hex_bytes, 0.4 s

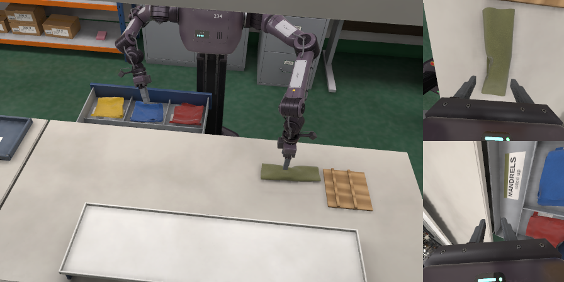R -272 1234 1450, 24 83 -50, 7 50 87, 35. L 348 1241 1099, 0 100 1, -8 1 -100, 78. Base. Camera 2130, 2 72 69, 100 -3 0

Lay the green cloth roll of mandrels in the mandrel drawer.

800800800800800800AF288086C8B17F381680345F800800800
